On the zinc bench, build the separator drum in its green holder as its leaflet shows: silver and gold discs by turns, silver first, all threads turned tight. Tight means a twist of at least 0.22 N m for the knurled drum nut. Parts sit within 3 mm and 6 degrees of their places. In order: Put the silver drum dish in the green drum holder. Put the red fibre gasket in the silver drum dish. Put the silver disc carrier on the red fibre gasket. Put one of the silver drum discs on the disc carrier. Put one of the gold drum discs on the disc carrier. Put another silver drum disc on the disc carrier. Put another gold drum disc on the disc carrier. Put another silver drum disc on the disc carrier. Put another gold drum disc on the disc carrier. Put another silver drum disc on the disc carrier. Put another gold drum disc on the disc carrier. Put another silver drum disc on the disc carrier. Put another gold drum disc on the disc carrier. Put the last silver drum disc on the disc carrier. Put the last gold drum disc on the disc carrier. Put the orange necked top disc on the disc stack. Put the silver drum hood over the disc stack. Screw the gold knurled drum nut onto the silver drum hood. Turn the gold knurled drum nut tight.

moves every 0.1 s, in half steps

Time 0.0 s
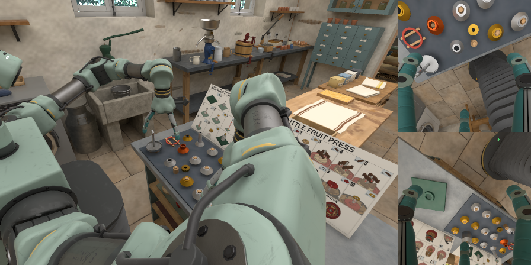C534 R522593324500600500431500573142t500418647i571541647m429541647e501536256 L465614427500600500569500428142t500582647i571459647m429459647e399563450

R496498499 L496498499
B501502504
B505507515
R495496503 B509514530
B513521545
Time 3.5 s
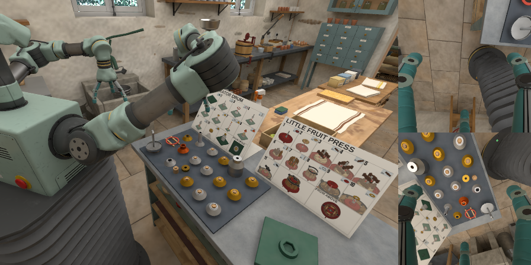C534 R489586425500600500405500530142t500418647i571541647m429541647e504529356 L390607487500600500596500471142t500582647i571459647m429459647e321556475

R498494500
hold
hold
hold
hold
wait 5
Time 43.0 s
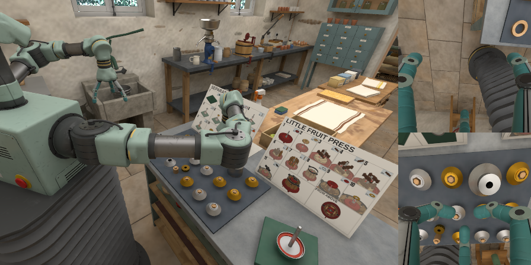C534 R530640427500600500508500400032t500476632i521512633m479512633e521583357 L390607487500600500596500471142t500582647i571459647m429459647e321557475

R424512636
R424514636502496500500
R425514634502496500500
R425512634502494500500
R425512632
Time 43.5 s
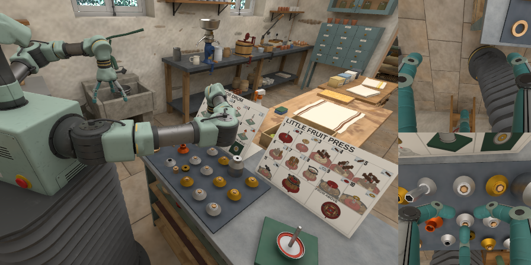C534 R516643454499600500511500401032t500476632i521512633m479512633e517585383 L390607487500600500596500471142t500582647i571459647m429459647e321557475

R429512627500496498500
R440510607
R451506583
R469502550502498499500
hold
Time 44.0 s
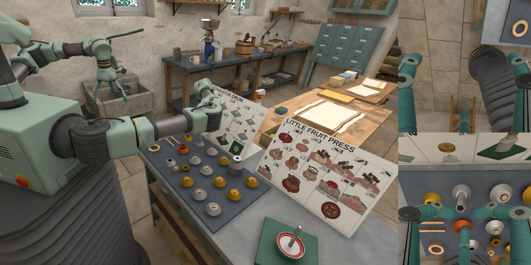C534 R506646475500600500513500401032t500476632i521512633m479512633e507586404 L390607487500600500596500471142t500582647i571459647m429459647e321556475

hold
hold
hold
hold
hold
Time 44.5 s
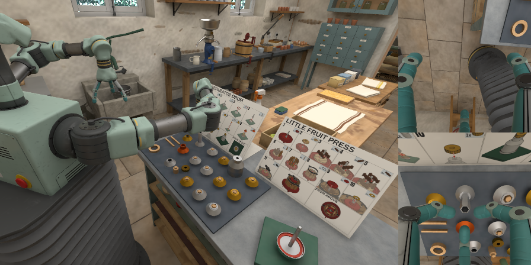C534 R505646476500600501514501401032t500476632i521512633m479512633e507586405 L390607487500600500596500471142t500582647i571459647m429459647e321556475

hold
R496496499
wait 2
R497518495
R498542493
R498570493
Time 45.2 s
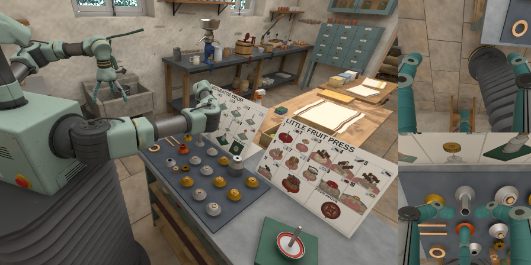C534 R505650476500600500514500401032t500476632i521512633m479512633e507588404 L390607487500600500596500471142t500582647i571459647m429459647e321556475

R499584496
R499578498
R497560497
R497536497
hold
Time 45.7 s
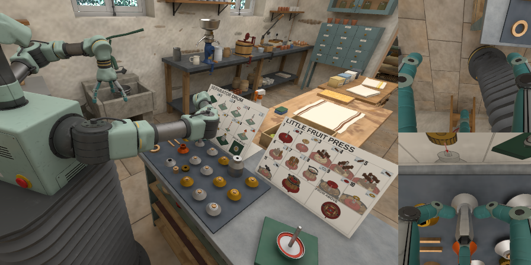C534 R505663476500600500514500401032t500476632i521512633m479512633e506595405 L390607487500600500596500471142t500582647i571459647m429459647e321556475

hold
hold
hold
Rt500505500i496498500m504498500
Rt500512500i489494500m510494500
Rt500503499i496498498m504498498
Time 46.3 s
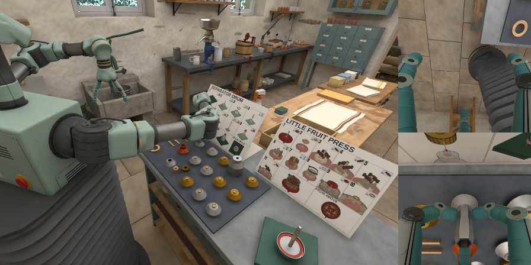C534 R505663476500600501514501401019t500483633i516509633m484509633e505596405 L390607487500600500596500471142t500582647i571459647m429459647e321556475

Rt500501500i498499500m502499500
Rt500498500i499499499m501499499
Rt500504498i494496497m506496497
Rt500508496i489493493m511493493
Rt500504501i501500501m499501501
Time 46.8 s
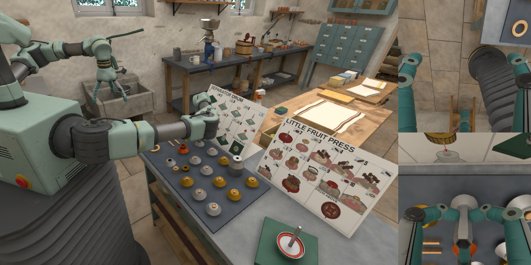C534 R505663476500600501514501401015t500483631i513507631m487507631e505596404 L390607487500600500596500471142t500582647i571459647m429459647e321556475

Rt500502500i497499499m503499499
Rt500505497i492496495m508496495
Rt500508493i487492490m513492490
R499494498t500508494m512493491
R499488498
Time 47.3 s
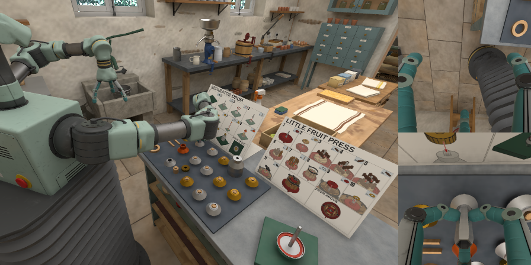C534 R505663476500600500514500401014t500484631i513507631m488507631e505596404 L390607487500600500596500471142t500582647i571459647m429459647e321556475

R499468496500502500500i488494492
R501444488
R513418464500506500500
R527404437500508500500
R543408405500512500500
